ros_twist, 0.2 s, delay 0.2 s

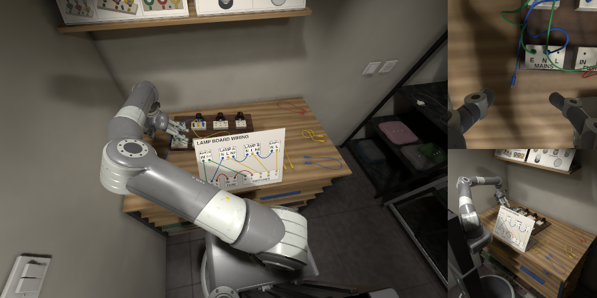R 631 359 158, 4 0 -100, -13 -99 -1, 82, tips 0 -54 176, 30 123 158, 0 51 178, -30 125 157. Base. Head -9 55. Camera 11 146 876, 56 -9 -82, -16 -99 0

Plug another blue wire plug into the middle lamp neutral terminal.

twist: {linear: {x: -0.010, y: 0.025, z: -0.119}, angular: {x: 0.02, y: 0.01, z: -0.14}}
gripper: {position: 0.082}
thumb: {thumb_x: 0.000, thumb_y: 0.000, thumb_z: 0.000}
index: {index_x: 0.000, index_y: 0.000, index_z: 0.000}
middle: {middle_x: 0.000, middle_y: 0.000, middle_z: 0.000}
ring: {ring_x: 0.000, ring_y: 0.000, ring_z: 0.000}
cmd_vel: {linear: {x: 0.000, y: 0.000}, angular: {z: 0.00}}
head: {pan: 0.00, tilt: 0.00}
